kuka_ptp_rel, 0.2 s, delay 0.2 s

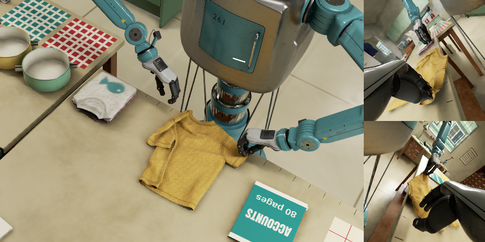R joints 93 53 -137 132 7 -15 52, 286 -106 851, 4 18 -98, 20 96 18, 29, tips 15 25 124, 21 69 125, 4 69 125. L joints 95 66 -147 120 51 9 0, 305 197 821, 8 -26 -96, -30 91 -27, 0, tips 15 -39 125, 22 -49 125, 5 -48 125. Torso joints 323. Base. Camera 1328 477 2166, -57 -29 -77, -54 84 9

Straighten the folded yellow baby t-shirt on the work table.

R: PTP_REL {A1 0.53, A2 -1.93, A3 1.70, A4 -2.79, A5 2.33, A6 0.31, A7 1.48}
R: GRIP(27.6)
